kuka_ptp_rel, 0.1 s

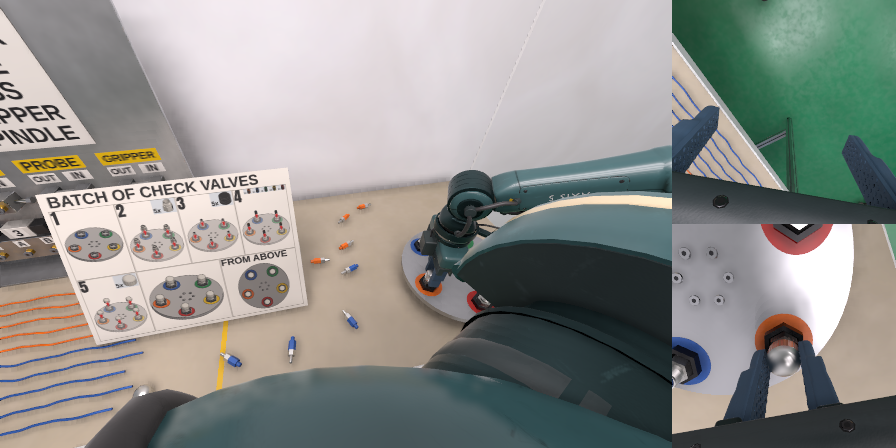R joints 56 105 -82 138 -104 67 167, 235 -386 81, 0 0 -100, -76 65 0, 27. L joints 102 107 -77 131 -76 110 -129, 237 424 265, 0 0 -100, -42 91 0, 110. Torso joints 450. Base. Head -34 45. Camera 97 -46 531, 59 -40 -70, -56 -83 0

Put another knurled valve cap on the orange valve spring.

R: PTP_REL {A1 -0.01, A2 -0.01, A3 0.00, A4 -0.02, A5 0.02, A6 0.00, A7 0.13}
R: GRIP(40.7)
